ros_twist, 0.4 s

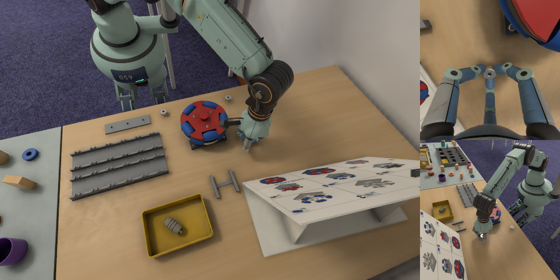R 498 404 17, -1 0 -100, -86 51 1, 17, tips 0 -17 146, 14 8 146, -14 8 146. Base. Camera 791 215 572, -49 11 -86, 17 98 3

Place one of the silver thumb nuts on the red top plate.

twist: {linear: {x: -0.003, y: -0.002, z: 0.077}, angular: {x: 0.00, y: 0.00, z: 0.10}}
gripper: {position: 0.002}
thumb: {thumb_x: 0.000, thumb_y: 0.000, thumb_z: 0.000}
index: {index_x: 0.000, index_y: 0.000, index_z: 0.000}
middle: {middle_x: 0.000, middle_y: 0.000, middle_z: 0.000}
cmd_vel: {linear: {x: 0.000, y: 0.000}, angular: {z: 0.000}}
